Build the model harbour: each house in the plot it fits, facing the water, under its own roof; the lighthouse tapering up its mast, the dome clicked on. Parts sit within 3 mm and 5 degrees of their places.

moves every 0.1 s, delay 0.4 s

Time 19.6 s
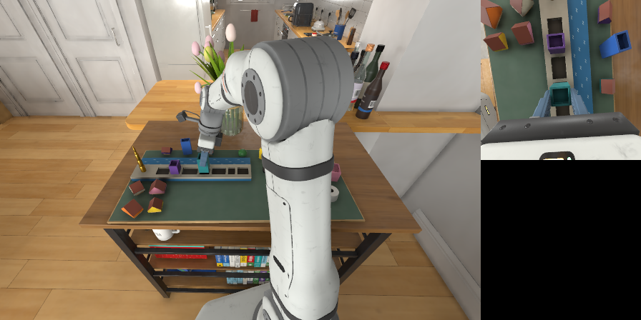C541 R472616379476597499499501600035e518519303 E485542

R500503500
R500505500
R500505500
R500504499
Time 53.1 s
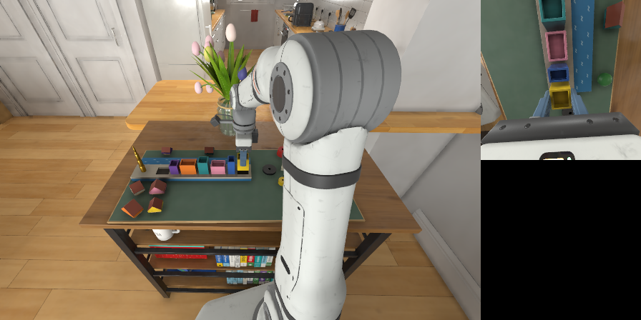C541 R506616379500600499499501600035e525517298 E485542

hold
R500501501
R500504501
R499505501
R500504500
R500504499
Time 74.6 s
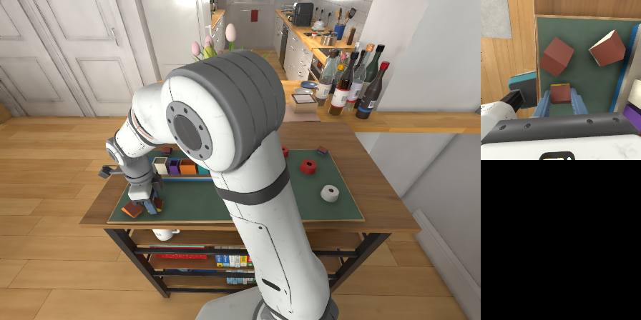C541 R438628341501600500486500599035e501520294 E485542

R545479525500502500500
R547481526500503499500
R547483526500503499500
R547485526500502499500
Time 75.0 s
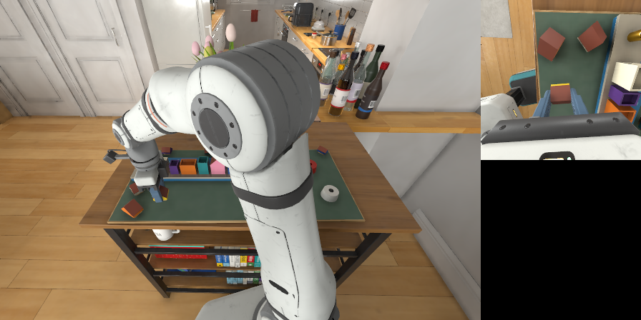C541 R446618346500600500488500599035e508517291 E485542

R548486526500502499500
R549488527501503499500
R549490527501503499500
R548492527500502499500
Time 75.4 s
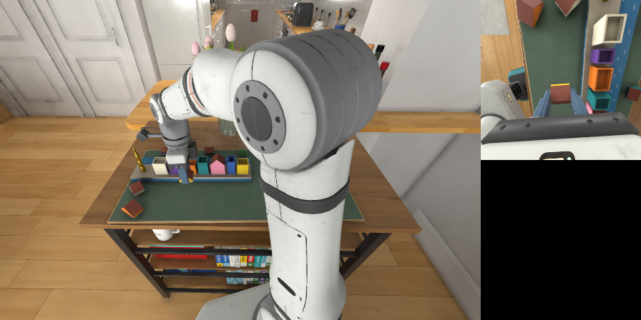C541 R465609357500600500492500600035e518515289 E485542

R547497527500502499500
R545503526500502499500
R535512519501502500500
R522520512
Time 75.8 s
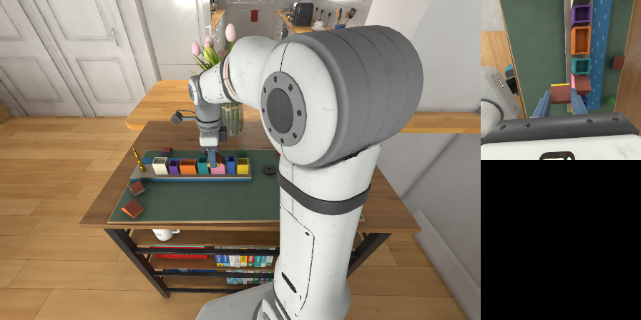C541 R486604368500600500496500600035e523514289 E485542

R510520506
R503515503500500499500
R500508500
hold
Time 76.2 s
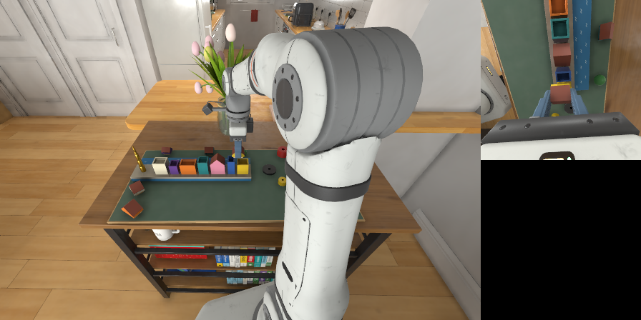C541 R503605378500600499499501600035e526515293 E485542

hold
hold
R500501500
R500503500
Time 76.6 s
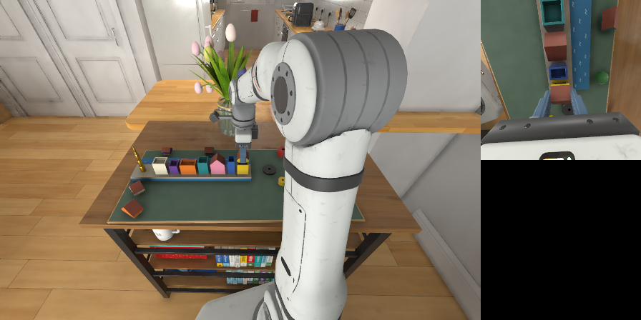C541 R506612380501600500499500600035e525516297 E485542

R500504500
R500504500
R500504500
R500504500
R500504500
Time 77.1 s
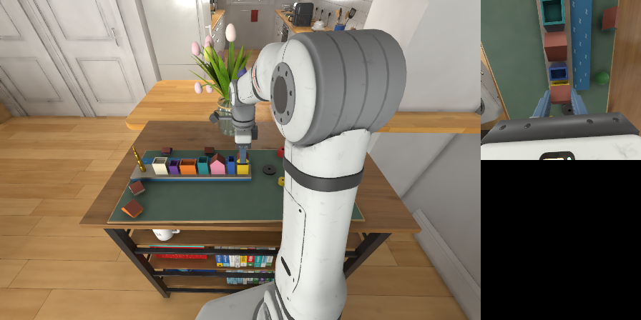C541 R506612379501600500499500600035e525516297 E485542

R500504500
R500504500
hold
hold
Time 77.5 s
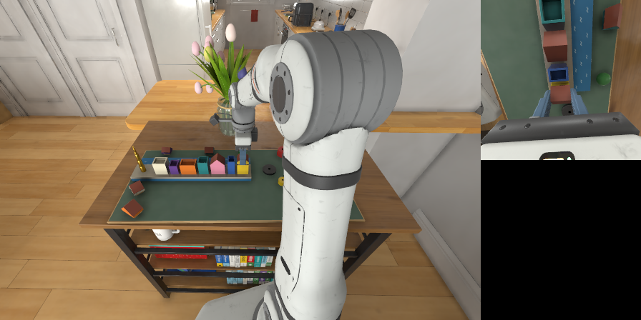C541 R506614379501600500499500600035e525516298 E485542

R500500500
hold
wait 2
R500500500500500500515
R500500500500500500512
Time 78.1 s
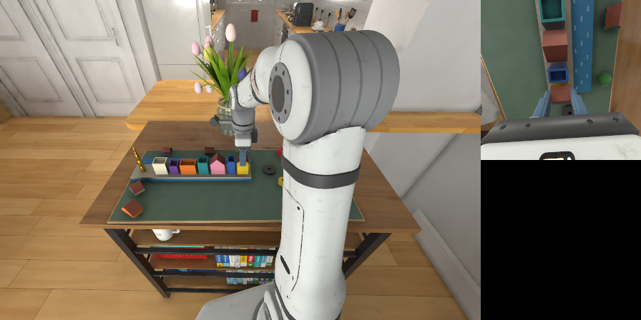C541 R506615380501600500499500600035e525516298 E485542

hold
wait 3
R500497500
R500490500
R501482500
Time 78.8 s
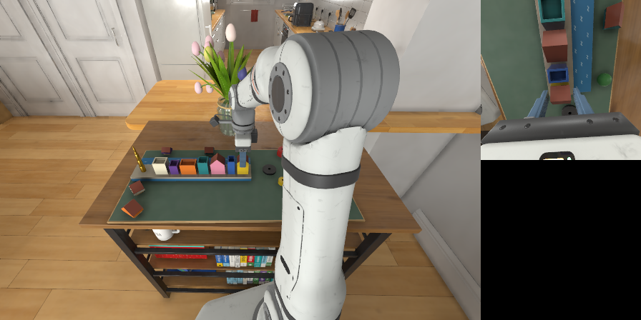C541 R506615380501600500499500600047e525516298 E485542

R502475500500499500500
R509476503500497500503
R523485509500494500500
R537494514500491500500
R546500517500489500500
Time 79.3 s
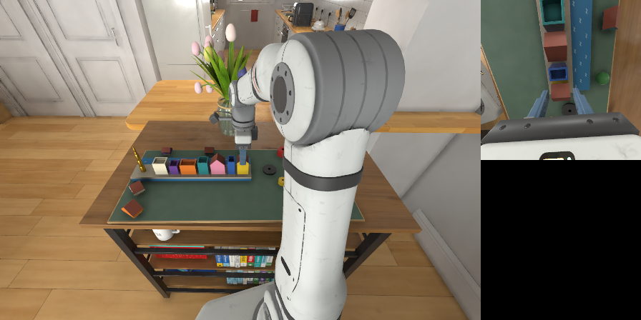C541 R506611380501600500499500600047e526516297 E485542

R549503518500488500500
R550506519500487500500
R550507519500487499500
R550508518500488499500
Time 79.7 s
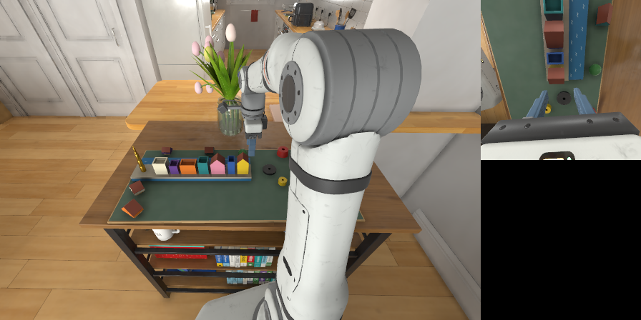C541 R515604383501600500490500600050e528516296 E485542

R550508518500488499500
R550509518501488500500
R549510519501487500500
R549511518500487499500
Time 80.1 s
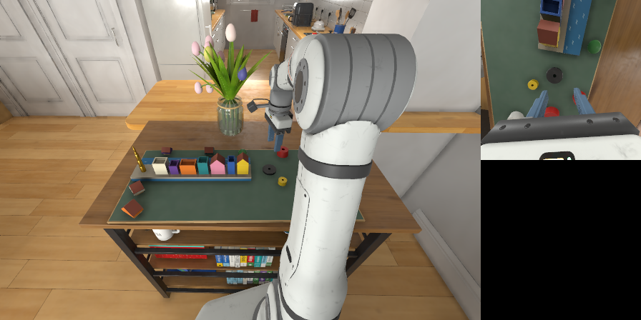C541 R536607391500600499472501596050e533518303 E485542

R549512518500488499500
R549513518500488499500
R548514518501488500500
R544515517501489500500
